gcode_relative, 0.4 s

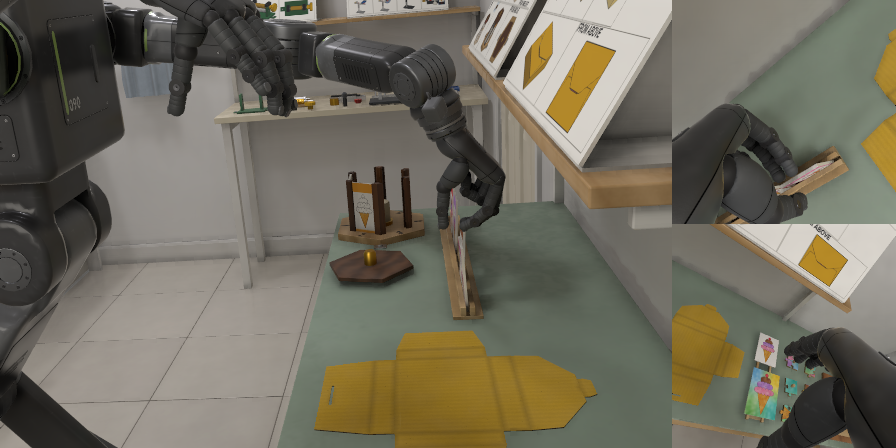R 360 -332 1162, 0 0 -100, 97 -26 0, 96, tips 15 -12 123, 21 106 124, 4 106 125, -13 107 122, -28 104 102. L 605 -11 914, -26 0 -97, -97 1 26, 14, tips 15 -16 124, 20 -45 119, 4 -47 118, -9 -38 59, -21 -38 54. Camera 522 -1020 1259, -10 95 -31, 99 7 -9

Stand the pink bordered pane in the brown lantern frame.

T2 G91 G1 X5.8 Y-0.6 Z-16.3 A0.0 B0.0 C0.0 S14.9
